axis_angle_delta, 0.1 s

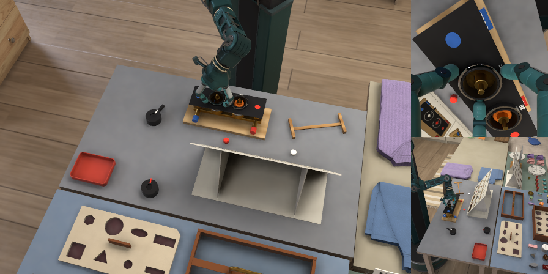R 249 202 100, 0 0 -100, -93 36 0, 63, tips 0 -39 152, 35 20 152, -35 20 152. Base. Camera 807 928 1321, -30 -43 -85, -79 61 -3

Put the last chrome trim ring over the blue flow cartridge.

position: 0.0 0.0 0.0; gripper: 6.5; thumb: 0.0 -0.1 0.0; index: 0.0 0.0 0.0; middle: -0.1 0.0 0.0
base: 0.0 0.0 0.0
